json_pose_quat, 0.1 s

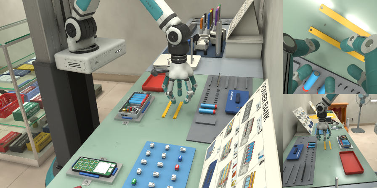R 587 -79 830, 2 -2 -100, 23 97 -2, 59, tips 0 -38 147, 36 -11 146, 22 30 146, -22 30 147, -36 -12 147. Base. Camera 972 -1015 1343, -46 77 -44, 87 48 -7
{"arm": {"position": [0.587, -0.079, 0.830], "rotation": [0.011, 0.115, 0.993, -0.009], "gripper": 0.059, "thumb": [0.000, -0.038, 0.147], "index": [0.036, -0.011, 0.146], "middle": [0.022, 0.030, 0.146], "ring": [-0.022, 0.030, 0.147], "little": [-0.036, -0.012, 0.147]}, "base": [0.000, 0.000, 0.000]}

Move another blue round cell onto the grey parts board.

{"arm": {"position": [0.536, -0.082, 0.830], "rotation": [0.008, 0.059, 0.998, 0.005], "gripper": 0.061, "thumb": [0.000, -0.039, 0.147], "index": [0.038, -0.012, 0.147], "middle": [0.023, 0.031, 0.147], "ring": [-0.023, 0.031, 0.147], "little": [-0.037, -0.012, 0.147]}}
